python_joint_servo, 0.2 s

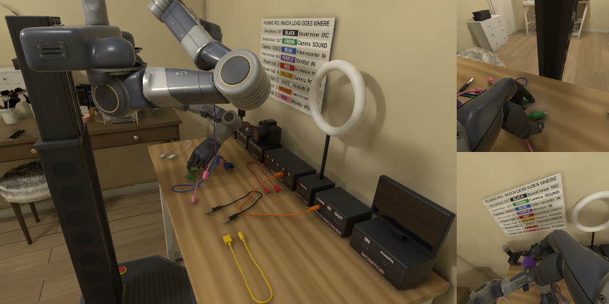R joints 36 103 -36 127 -98 87 -59, 338 19 496, 7 82 -57, 100 -9 0, 5, tips 15 32 124, 16 59 125, 6 45 62, -10 43 55, -22 42 51. L joints 29 56 -93 79 99 -100 -69, 289 95 41, -36 35 -87, 69 72 0, 24, tips 15 -19 124, 15 -74 125, 6 -44 75, -10 -40 66, -21 -39 60. Torso joints 576. Base. Camera 131 -900 567, 27 87 -43, 96 -29 0
right.servo_j([0.629, 1.790, -0.635, 2.212, -1.708, 1.511, -1.029])
right.gripper.move(0.005)
right.move_thumb(0.015, 0.032, 0.124)
right.move_index(0.016, 0.059, 0.125)
right.move_middle(0.006, 0.045, 0.062)
right.move_ring(-0.010, 0.043, 0.055)
right.move_little(-0.022, 0.042, 0.051)
left.servo_j([0.503, 0.971, -1.626, 1.387, 1.724, -1.752, -1.201])
left.gripper.move(0.024)
left.move_thumb(0.015, -0.019, 0.124)
left.move_index(0.015, -0.074, 0.125)
left.move_middle(0.006, -0.044, 0.075)
left.move_ring(-0.010, -0.040, 0.066)
left.move_little(-0.021, -0.039, 0.060)
torso.move(0.576)
base.move(0.000, 0.000, 0.000)

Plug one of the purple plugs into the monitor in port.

right.servo_j([0.629, 1.791, -0.635, 2.212, -1.708, 1.512, -1.028])
right.gripper.move(0.000)
right.move_thumb(0.019, 0.067, 0.108)
right.move_index(0.025, 0.020, 0.101)
right.move_middle(0.006, 0.045, 0.063)
right.move_ring(-0.011, 0.044, 0.055)
right.move_little(-0.021, 0.041, 0.051)
left.servo_j([0.533, 0.964, -1.632, 1.433, 1.697, -1.735, -1.246])
left.gripper.move(0.016)
left.move_thumb(0.016, -0.028, 0.123)
left.move_index(0.016, -0.066, 0.124)
left.move_middle(0.006, -0.044, 0.073)
left.move_ring(-0.011, -0.040, 0.066)
left.move_little(-0.021, -0.039, 0.059)
base.move(0.000, 0.000, 0.001)
